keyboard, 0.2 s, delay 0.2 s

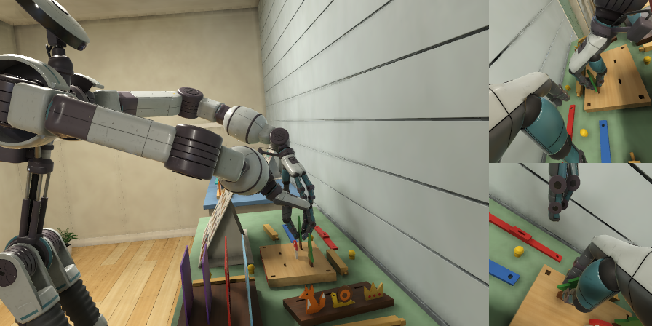R 160 410 1323, 6 100 0, 100 -6 2, 1, tips 21 44 153, 29 65 154, 6 66 155. L 173 318 1489, 0 100 0, -47 0 88, 119, tips 21 14 152, 30 -130 154, 6 -130 154. Base. Camera 1252, -1 11 99, 100 9 0

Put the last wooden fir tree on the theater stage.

R> f2 x1
